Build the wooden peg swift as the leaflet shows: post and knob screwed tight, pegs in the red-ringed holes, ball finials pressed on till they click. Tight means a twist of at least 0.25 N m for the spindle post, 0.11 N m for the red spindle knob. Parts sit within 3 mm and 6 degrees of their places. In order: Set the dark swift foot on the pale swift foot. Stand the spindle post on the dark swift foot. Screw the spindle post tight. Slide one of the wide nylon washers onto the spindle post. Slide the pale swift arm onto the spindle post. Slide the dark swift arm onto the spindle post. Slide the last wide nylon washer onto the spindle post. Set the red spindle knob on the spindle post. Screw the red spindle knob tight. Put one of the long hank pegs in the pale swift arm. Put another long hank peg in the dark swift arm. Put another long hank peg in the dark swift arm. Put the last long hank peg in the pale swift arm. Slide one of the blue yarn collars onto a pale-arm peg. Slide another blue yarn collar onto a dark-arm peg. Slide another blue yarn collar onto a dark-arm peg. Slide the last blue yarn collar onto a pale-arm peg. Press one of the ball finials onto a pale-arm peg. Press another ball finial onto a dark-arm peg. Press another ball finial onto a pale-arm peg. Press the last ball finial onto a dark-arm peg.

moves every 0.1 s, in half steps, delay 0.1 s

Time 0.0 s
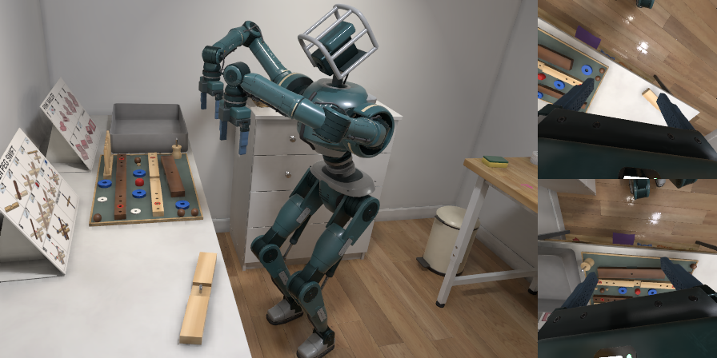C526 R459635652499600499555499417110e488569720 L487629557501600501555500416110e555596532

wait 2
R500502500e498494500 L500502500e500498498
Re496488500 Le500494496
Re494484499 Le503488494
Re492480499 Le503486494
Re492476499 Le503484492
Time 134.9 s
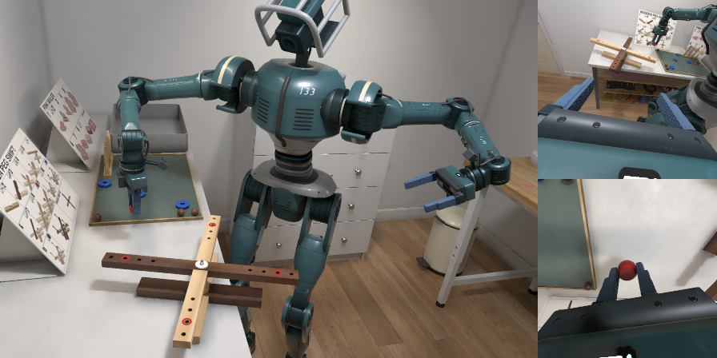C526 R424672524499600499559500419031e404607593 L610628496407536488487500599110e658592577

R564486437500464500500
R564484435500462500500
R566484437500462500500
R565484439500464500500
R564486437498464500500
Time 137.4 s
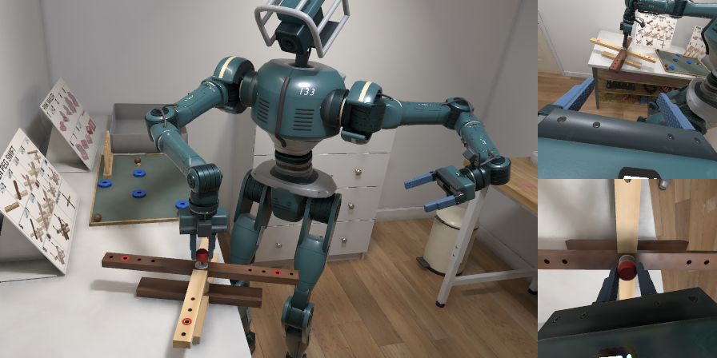C526 R478669471501600499597499522031e441609536 L610628496407536488487500599110e658592577

hold
R500500500
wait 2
R500502500498500502500
R500506500
R500510500
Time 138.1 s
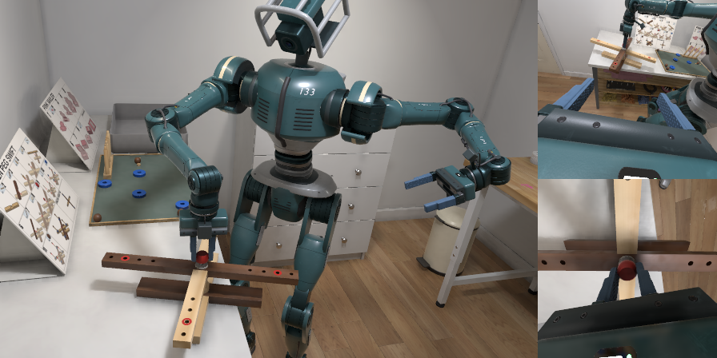C526 R478670471501600498597500522031e440610536 L610628496407536488487500599110e658592577

R500512500
R500510502
hold
hold
hold
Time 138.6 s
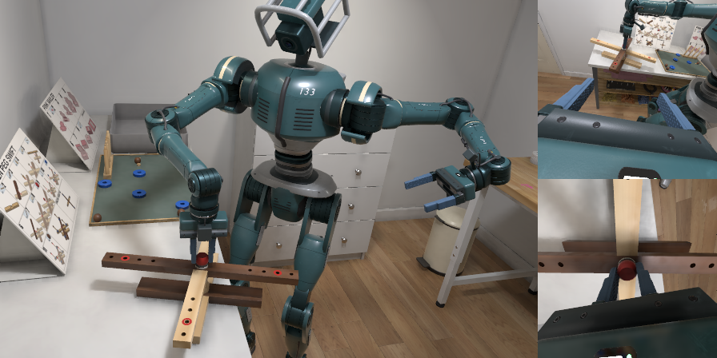C526 R478672471501600498597499522031e441610536 L610628496407536488487500599110e658592577

R500506498
R500508498500508500500
R498510498500544500500
R498510498500582500500
R498510498500602500500
R498508498500606500500
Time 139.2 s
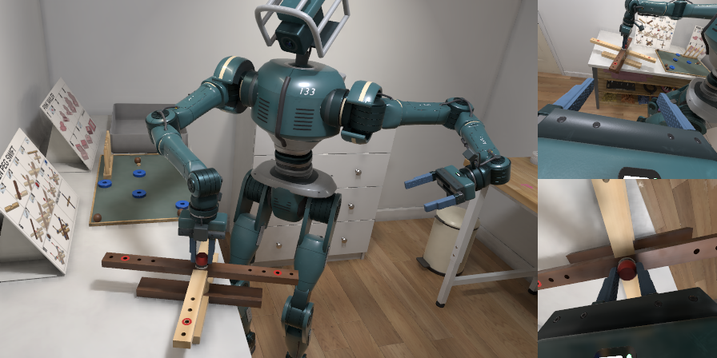C526 R478672471500600498598499481031e441611537 L610628496407536488487500599110e658592577

R498508498500606500500
R498508500500606500500
R498510500500606500500
R498510500500606500500e506520503
R498510498500606500500
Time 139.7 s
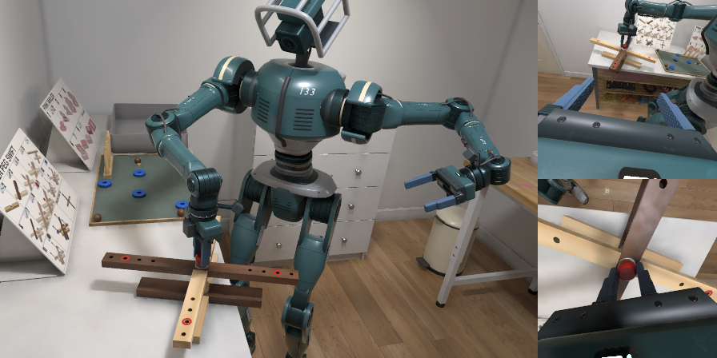C526 R478672472499600499548499412031e441613537 L610628496407536488487500599110e658592577

R498508498500606500500
R498508498500606500500
R500508498500606500500
R500508498500606500500
R500508498500606500500
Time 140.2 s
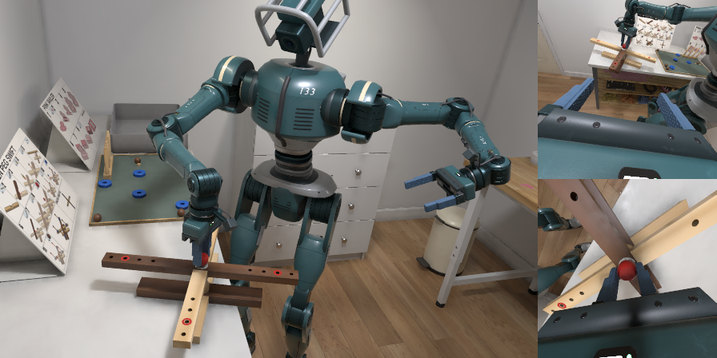C526 R478672473498600500445499417031e442617538 L610628496407536488487500599110e658592577

R500508498500606500500
R500508498498608500500e507524505
R500508498498608500500
R500510498500606500500
R500510498500606500500
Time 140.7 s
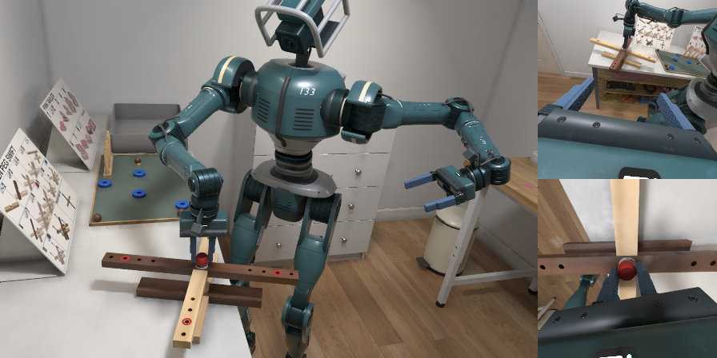C526 R479672473499600501400499501031e444622539 L610628496407536488487500599110e658592577

R500510498500606500500
R500510498500606500500
R500508498500606500500
R500508496500606500500
R498508496500606500500e515524506
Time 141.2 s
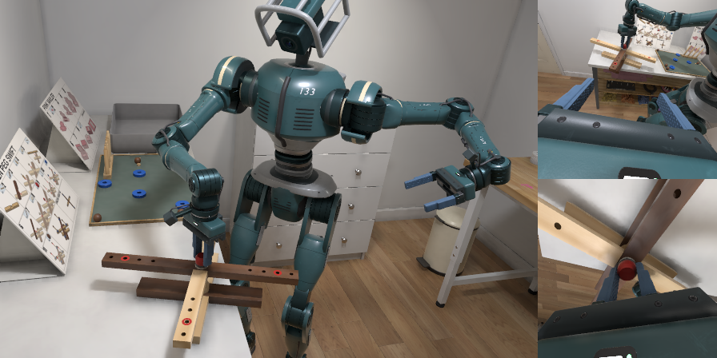C526 R479672472501600502445499583031e446625539 L610628496407536488487500599110e658592577

R498510496498606500500e517526506
R498510496498606500500e518524504
R498510496500608500500
R498510496500600500500
R498510498498562500500
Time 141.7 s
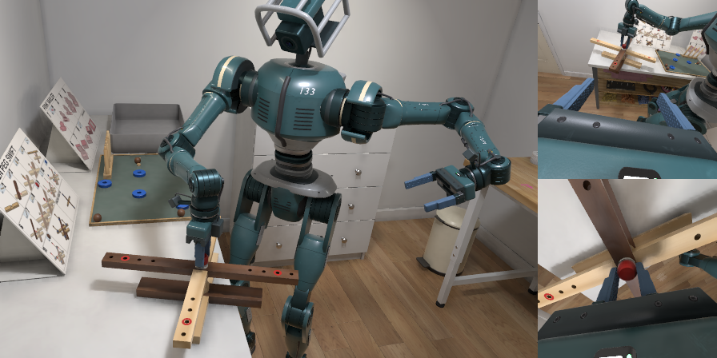C526 R479672471501600500539499592031e451631540 L610628496407536488487500599110e658592577

R498510498500524500500
hold
hold
R498510498500500500514
R498510498500500500510
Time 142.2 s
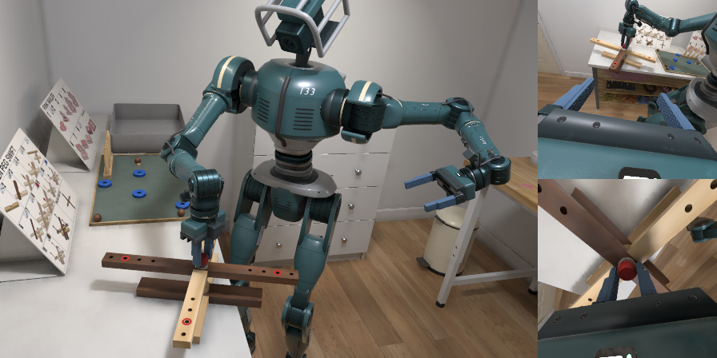C526 R479672471502600500555499583031e451631540 L610628496407536488487500599110e658592577

hold
hold
R502498500498492500500
R500500500500454500500
R500500500500412500500
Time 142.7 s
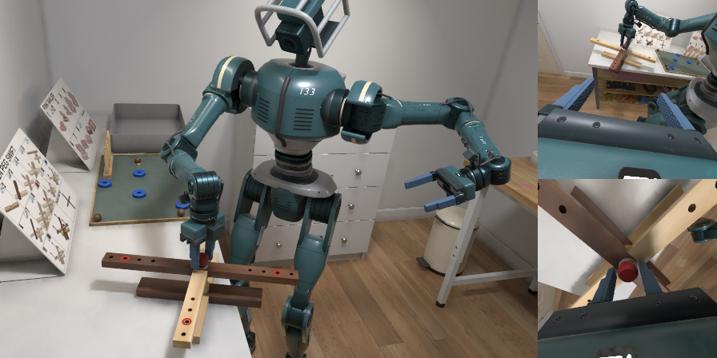C526 R479673471502600500550500587041e450631540 L610628496407536488487500599110e658592577

R500498500500394500500
R500498502500392500500
R500500502500390500500
R498500500500390500500
R500500500500390500500
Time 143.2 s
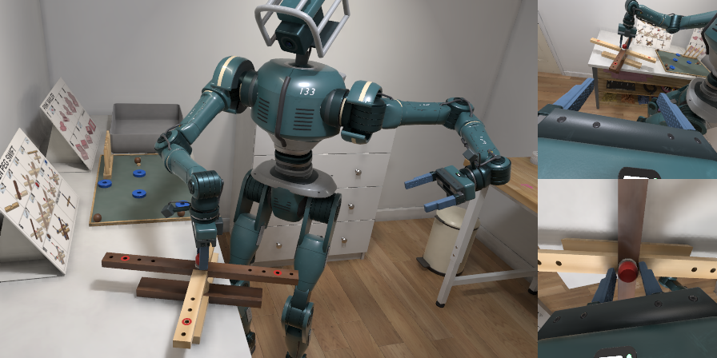C526 R479673472501600501454499589041e446625539 L610628496407536488487500599110e658592577

R502500500500390500500
R500500500500390500500e494488497
R500500500500390500500
R500500500500390500500
R498498498500390500500
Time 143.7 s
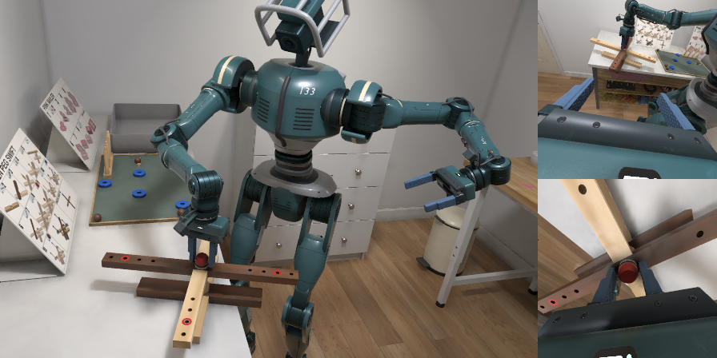C526 R479673472499600501401499516041e444622539 L610628496407536488487500599110e658592577

R500500500502390500500
R500500500502390500500
R500500500500390500500
R498500500500390500500
R500500500500390498500e496494500
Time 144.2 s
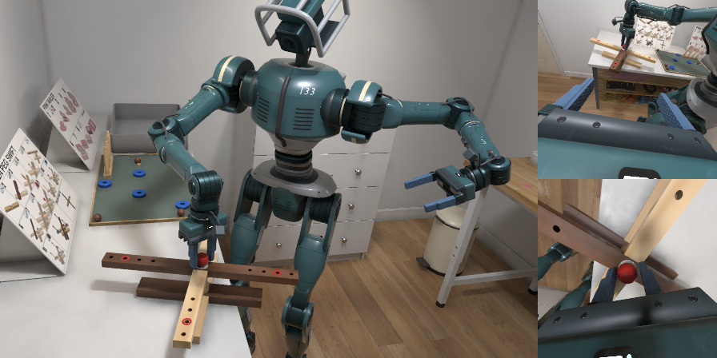C526 R478673472498600500444499417041e442616537 L610628496407536488487500599110e658592577

R500500500500390500500
R500500500500390500500
R498500500500390500500
R498500500502390500500
R500500502502390500500
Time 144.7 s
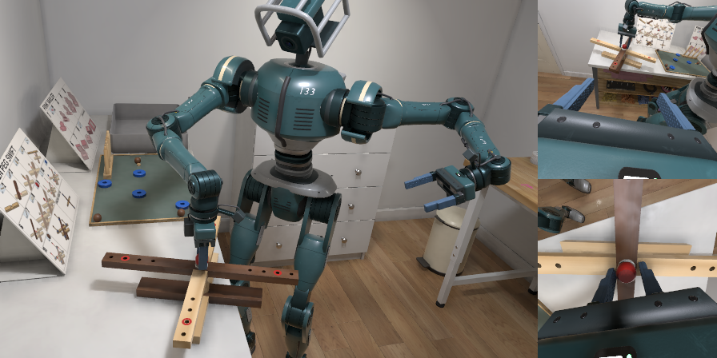C526 R478673472499600498534499406041e441614537 L610628496407536488487500599110e658592577

R502500500500390500500
R500500500500390500500
R500500498500390500500
R500500498500398500500
R500500500500436500500
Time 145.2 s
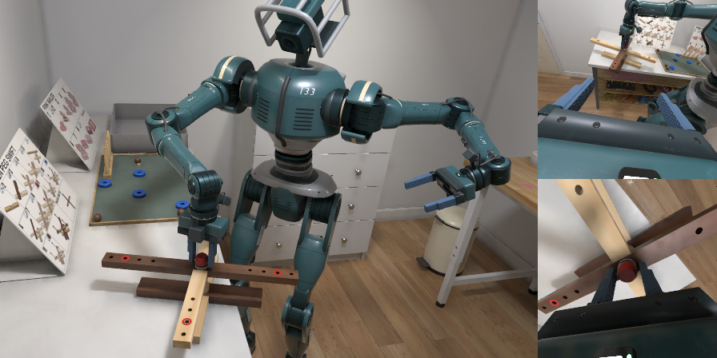C526 R478673471500600498598500481041e441611536 L610628496407536488487500599110e658592577

R500500500500476500500
hold
hold
R500500500500502500460
hold
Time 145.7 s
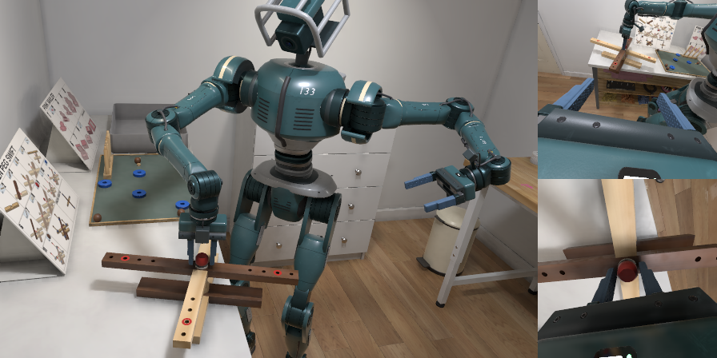C526 R478673471500600498599500510039e441610536 L610628496407536488487500599110e658592577

hold
hold
R500500500500508500500
R500500500500546500500
R500500502500588500500e502514502
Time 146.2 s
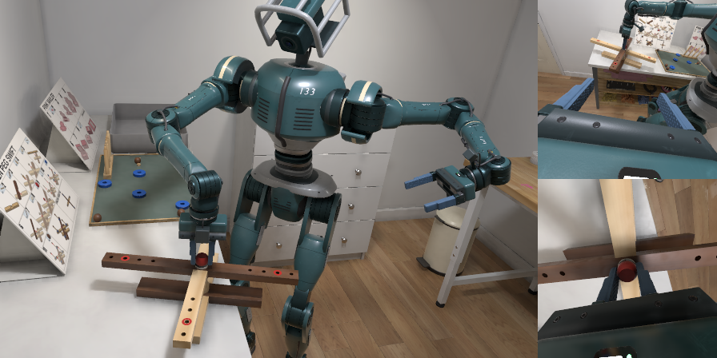C526 R478673471500600498600500508031e441610536 L610628496407536488487500599110e658592577

R500500502500606500500
R500500502500608500500
R502500502500610500500
R502500500500610498500
R502500500500610498500
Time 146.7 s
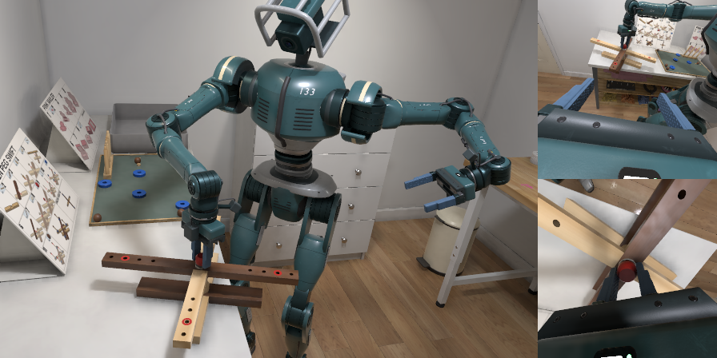C526 R478673472498600499557500418031e441614537 L610628496407536488487500599110e658592577

R502500500498610500500
R500500498498610500500
R500500498498610500500e506518503
R500502496498612500500
R500502496500612500500
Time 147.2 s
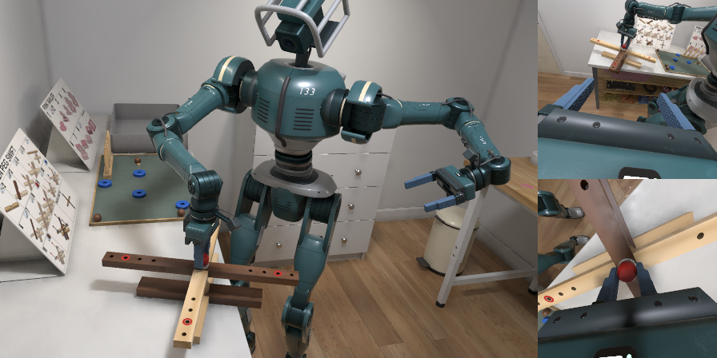C526 R478673473498600500468499405031e442617538 L610628496407536488487500599110e658592577

R500502496500610500500
R500502496498610500500
R500502496498610500500
R500502496498610500500
R498500496498610500500
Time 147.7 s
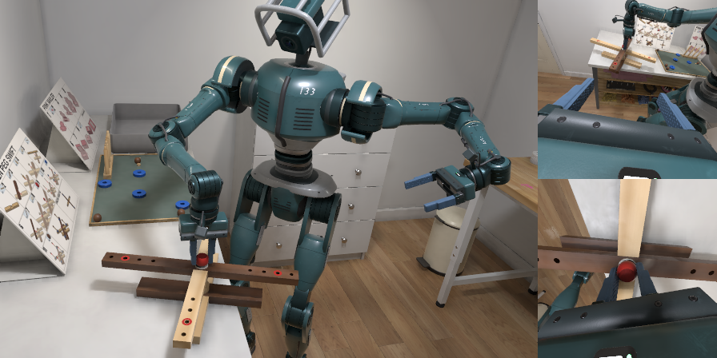C526 R479673473499600502402499480031e443620538 L610628496407536488487500599110e658592577

R498500496500610500500e512520503
R498500496500610502500
R498500496498612502500
R496500496498612502500
R496500496500610502500
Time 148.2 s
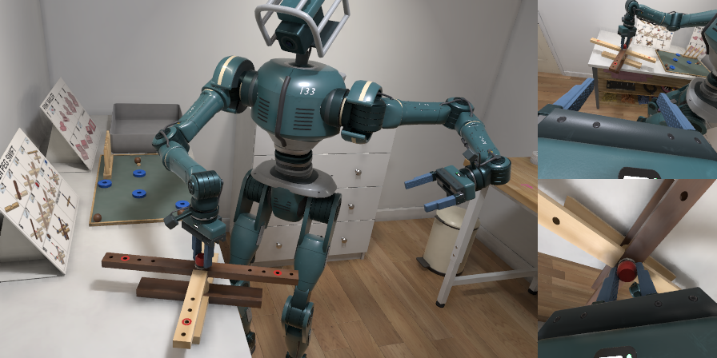C526 R479673472501600501441499581031e446626540 L610628496407536488487500599110e658592577

R496500496500610500500
R496500498500612500500
R496500498500610502500
R496500498500602502500e518520504
R496500500500566500500
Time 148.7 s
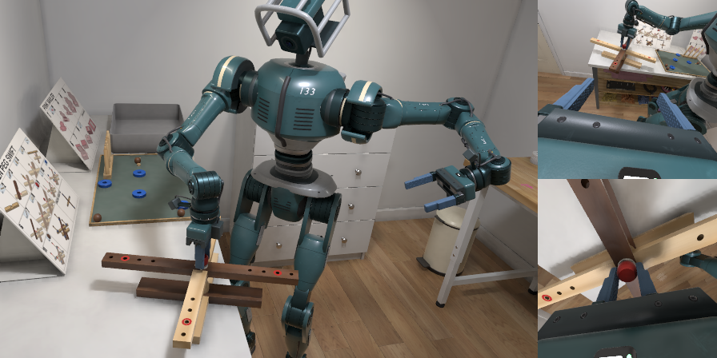C526 R479673471502600500530500595031e449629540 L610628496407536488487500599110e658592577

hold
hold
hold
R496500500500500500515
R496500500500500500510
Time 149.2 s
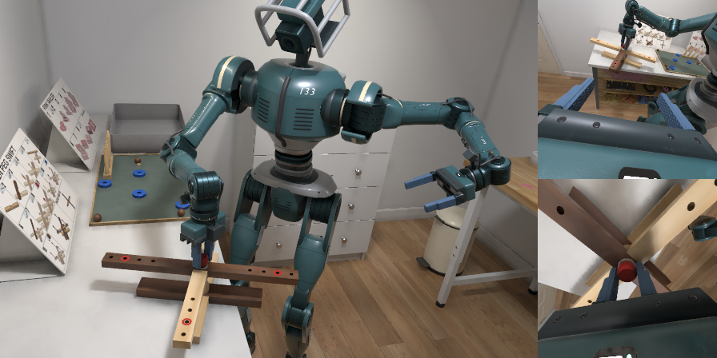C526 R479673471502600499556500583031e451631541 L610628496407536488487500599110e658592577

hold
hold
R500500500500474502500
R500500500500430502500
R502500500502400500500
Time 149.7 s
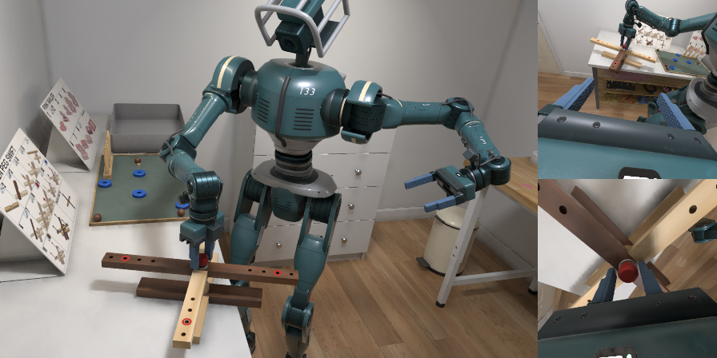C526 R478673471501600500544500590041e449630540 L610628496407536488487500599110e658592577

R502500500502390500500
R500500502500390500500
R500500502500390498500
R500500500500390500500
R500500498500390500500
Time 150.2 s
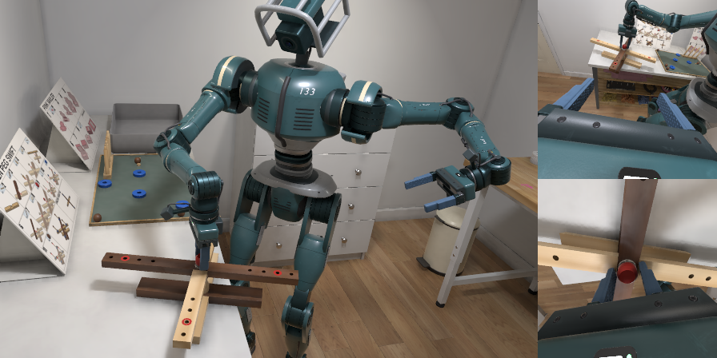C526 R479673472501600501454499589041e446626539 L610628496407536488487500599110e658592577

R500498500500390500500e492488497
R500498500500390500500
R500500500500390500500
R498500500500390500500
R500500502502390500500
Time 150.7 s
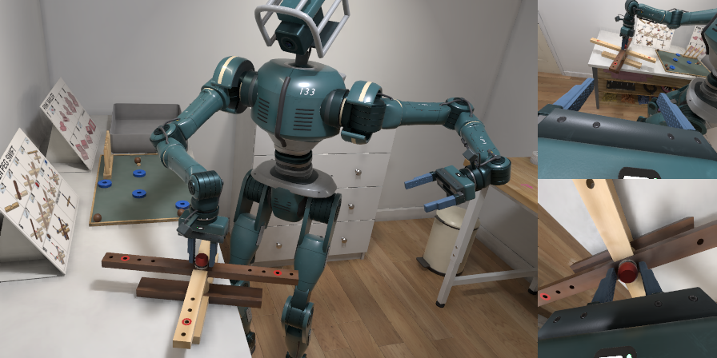C526 R479673472499600501400499506041e444621538 L610628496407536488487500599110e658592577

R502500500500390500500
R502500498500390498500
R500500500500390500500
R498500500500390500500
R498500500500390500500
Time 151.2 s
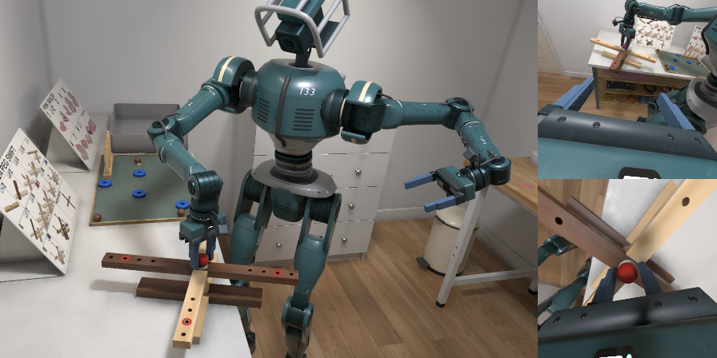C526 R478673472498600500453499412041e442616537 L610628496407536488487500599110e658592577

R500500500500390500500e500494496
R500500500500390500500
R500502500502390500500
R500500500502388500500
R500500500500388500500
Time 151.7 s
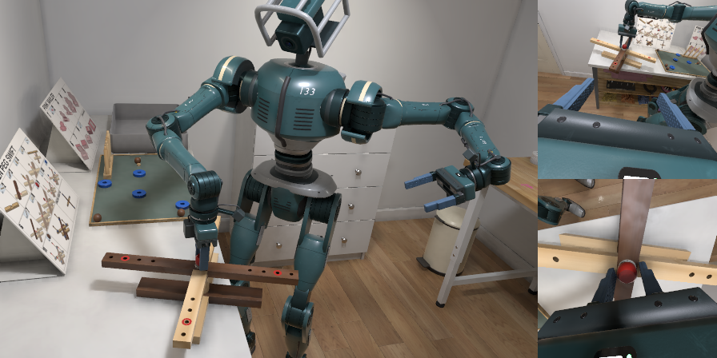C526 R478673472499600499543499410041e441614537 L610628496407536488487500599110e658592577

R500500500500390500500
R500500502500390500500
R500498500500390500500
R498500500500414500500
R500500500500458500500
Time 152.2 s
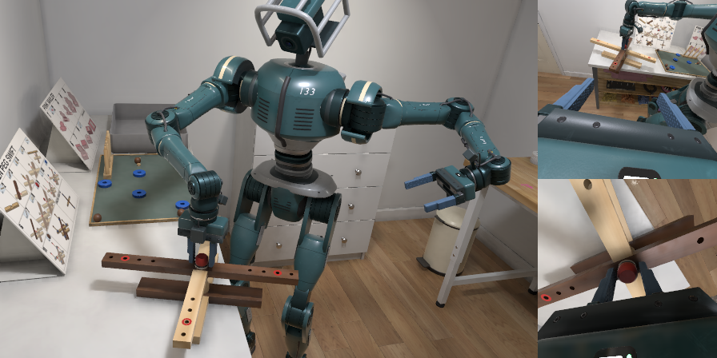C526 R478673472500600498600500492041e441611537 L610628496407536488487500599110e658592577

hold
hold
R500500500500502500460
hold
hold
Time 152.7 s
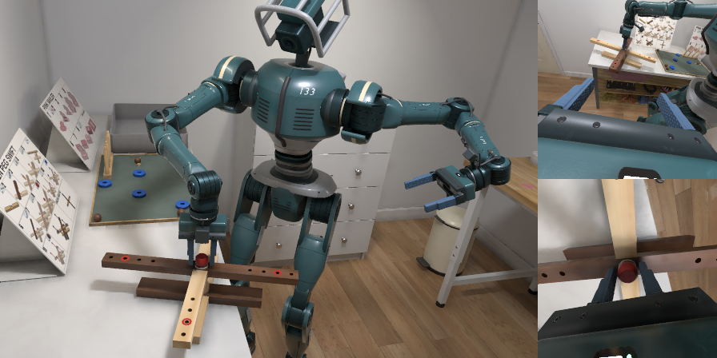C526 R478673472501600498599500510041e440610536 L610628496407536488487500599110e658592577

hold
hold
hold
hold
hold
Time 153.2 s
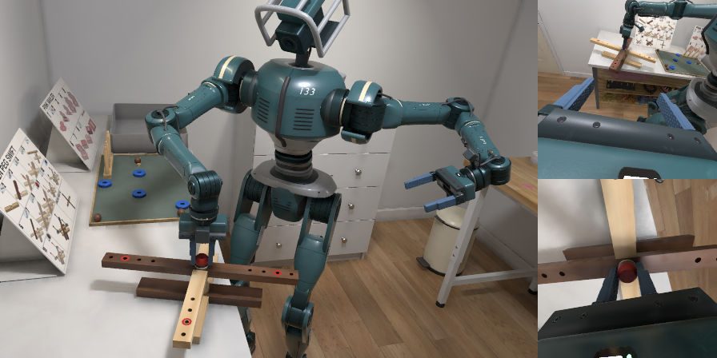C526 R478673472501600498599500510030e440610536 L610628496407536488487500599110e658592577

R500500500500508500500
R500500500500546500500
R500500500500586500500
R500500500500606500500e504516502
R500500500500610500500
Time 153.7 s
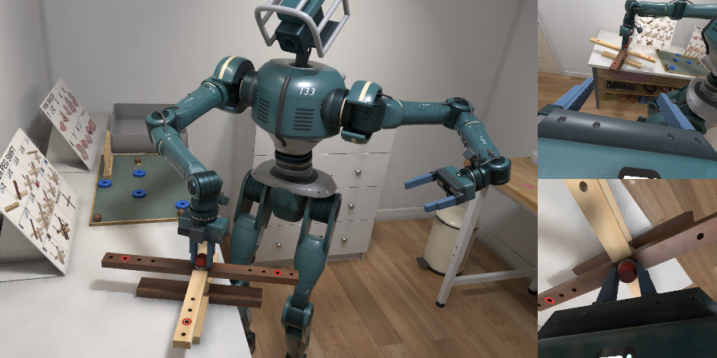C526 R478673472500600498594500467030e441611537 L610628496407536488487500599110e658592577

R500500500500610500500
R500500500500610500500
R500500500500612500500
R500500500500610500500
R500500500500610500500
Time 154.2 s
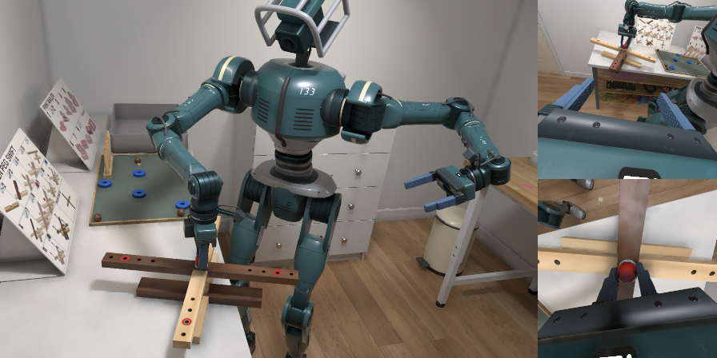C526 R478673472498600499509500400030e442615537 L610628496407536488487500599110e658592577

R500500498498610500500
R500500500498610500500
R500500500500610500500e506518505
R500500498500612500500
R500500498498612500500
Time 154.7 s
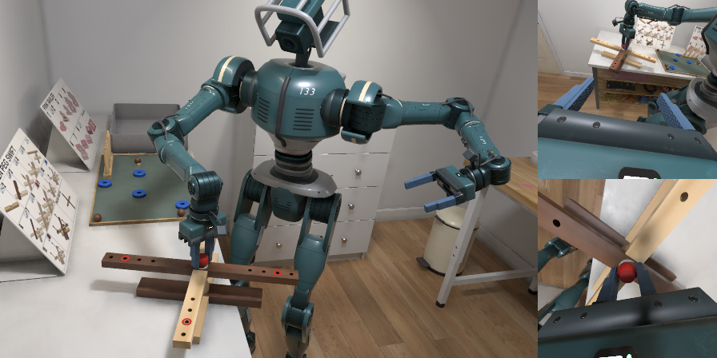C526 R478673473498600501425499434030e442618538 L610628496407536488487500599110e658592577

R500500498498610500500
R500500498500610500500
R500500498500610500500
R500500498498610500500
R500500498498610502500
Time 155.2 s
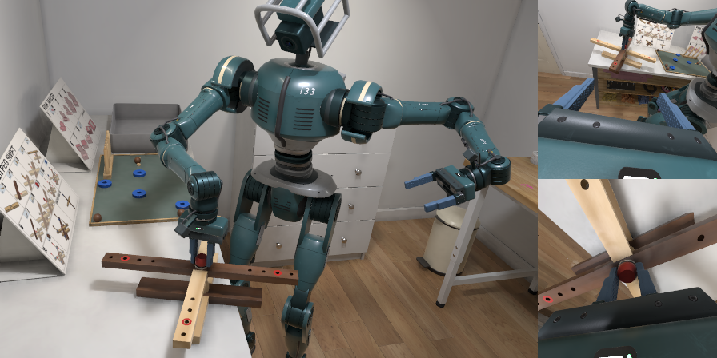C526 R479674472500600502409499541030e444622539 L610628496407536488487500599110e658592577

R500500498500610500500e512520503
R500500498500610500500
R500500498500610500500
R498500498500610500500
R498500498500610500500
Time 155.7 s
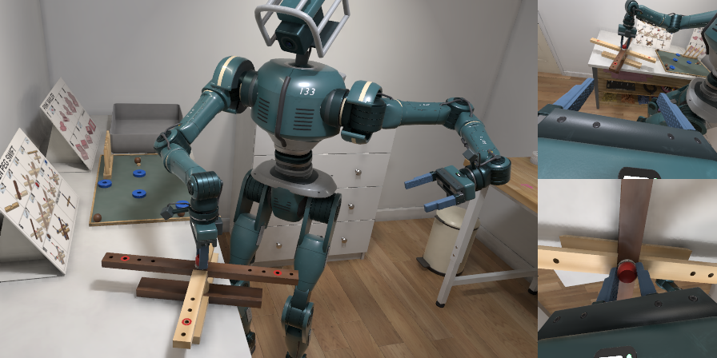C526 R479674472502600501489499599030e447627540 L610628496407536488487500599110e658592577

R500500498500612500500
R500500498500604500500e518522504
R500500500500564500500
hold
R500500500500504500500
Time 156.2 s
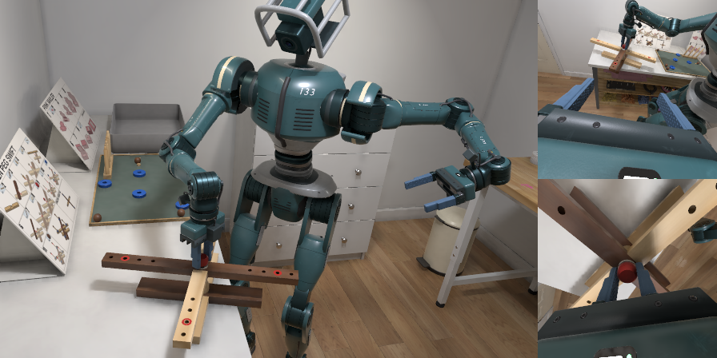C526 R478674471502600500556499583030e450631540 L610628496407536488487500599110e658592577

hold
hold
R500500500500498500514
R500500500500498500510
hold
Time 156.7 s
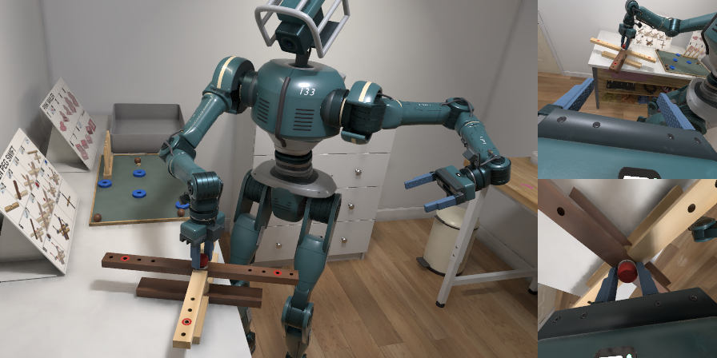C526 R478674471502600500556500583038e450631541 L610628496407536488487500599110e658592577

hold
R500500500500494500500
R500500500500454500500
R498500500500412500500
R498500500500394500500
